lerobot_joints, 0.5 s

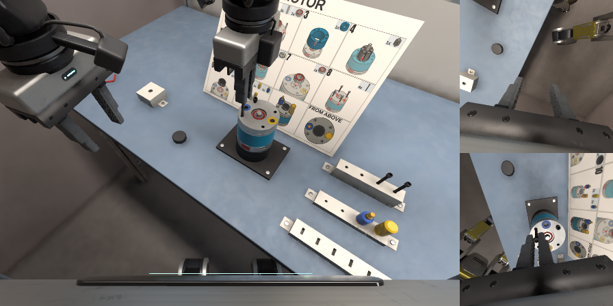R joints 98 20 -89 99 -81 93 20, 403 -25 188, 0 0 -100, 86 -51 0, 9. L joints 106 60 -93 133 -76 93 -38, 313 199 194, 0 0 -100, -93 36 0, 50. Torso joints 384. Base. Head 0 57. Camera 110 0 444, 54 0 -84, 0 -100 0
{"right_j1.pos": 98.5, "right_j2.pos": 19.9, "right_j3.pos": -88.9, "right_j4.pos": 99.5, "right_j5.pos": -81.4, "right_j6.pos": 92.7, "right_j7.pos": 20.4, "right_grip.pos": 8, "left_j1.pos": 106.4, "left_j2.pos": 59.5, "left_j3.pos": -92.8, "left_j4.pos": 132.5, "left_j5.pos": -76.1, "left_j6.pos": 92.8, "left_j7.pos": -38.1, "left_grip.pos": 46, "t1.pos": 384.3, "forward.pos": 0.0, "left.pos": 0.0, "turn_left.pos": 0.0, "pan.pos": 0.0, "tilt.pos": 57.3}

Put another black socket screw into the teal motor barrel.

{"right_j1.pos": 97.2, "right_j2.pos": 19.8, "right_j3.pos": -89.9, "right_j4.pos": 99.7, "right_j5.pos": -82.8, "right_j6.pos": 91.5, "right_j7.pos": 20.5, "right_grip.pos": 0, "left_j1.pos": 106.4, "left_j2.pos": 59.5, "left_j3.pos": -92.8, "left_j4.pos": 132.5, "left_j5.pos": -76.0, "left_j6.pos": 92.8, "left_j7.pos": -38.1, "left_grip.pos": 46, "t1.pos": 384.3, "forward.pos": 0.1, "left.pos": 0.0, "turn_left.pos": 0.0, "pan.pos": 0.0, "tilt.pos": 57.2}
